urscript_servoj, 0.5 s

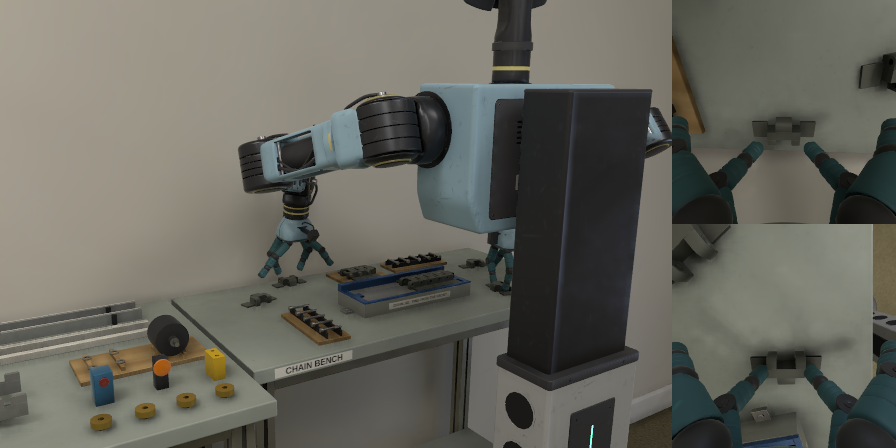R joints 59 82 -95 132 62 -67 -110, 304 -291 22, 0 0 -100, -97 26 0, 112, tips 19 -92 115, 19 92 115, -19 29 133, -19 -24 133. L joints 73 24 -90 68 -107 73 138, 578 133 42, 12 0 -99, -4 100 0, 112, tips 19 92 115, 19 -91 115, -19 -30 131, -19 30 132. Torso joints 768. Base. Camera -739 828 483, 83 -51 -22, -52 -85 1
servoj([1.0376, 1.4399, -1.6531, 2.3057, 1.0808, -1.1759, -1.9127]) # right
rq_move(0) # right
set_thumb([0.019, -0.092, 0.115]) # right
set_index([0.019, 0.092, 0.115]) # right
set_middle([-0.019, 0.029, 0.133]) # right
set_ring([-0.019, -0.024, 0.133]) # right
servoj([1.2749, 0.4209, -1.5652, 1.1820, -1.8696, 1.2768, 2.4126]) # left
rq_move(0) # left
set_thumb([0.019, 0.092, 0.115]) # left
set_index([0.019, -0.091, 0.115]) # left
set_middle([-0.019, -0.030, 0.131]) # left
set_ring([-0.019, 0.030, 0.132]) # left
set_torso([0.768])
set_base([0.000, 0.000, 0.0000])

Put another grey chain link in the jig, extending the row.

servoj([1.0646, 1.4584, -1.6064, 2.3351, 1.1384, -1.2258, -1.7152]) # right
set_middle([-0.019, 0.013, 0.130]) # right
set_ring([-0.019, -0.011, 0.130]) # right
servoj([1.2753, 0.4221, -1.5652, 1.1843, -1.8698, 1.2771, 2.4137]) # left
set_base([0.000, 0.000, 0.0001])
